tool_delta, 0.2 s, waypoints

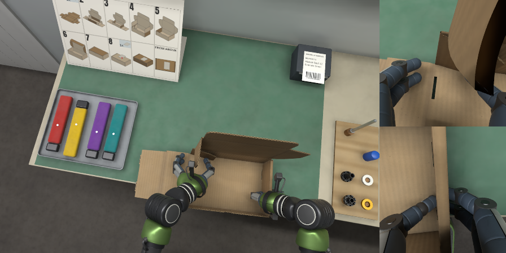R 256 972 28, 5 98 21, 100 -4 -8, 3, tips 0 -15 144, 12 6 146, -12 5 146. L 20 949 135, 6 71 70, 100 0 -9, 62, tips 0 40 146, 12 -39 146, -12 -38 147. Base. Camera 1760, 1 97 26, 100 -1 0

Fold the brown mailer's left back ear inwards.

R500500499500500499497t500518492i500478487m500485492 L495484493499500502499t500500500i500500500m500500500 B500500500
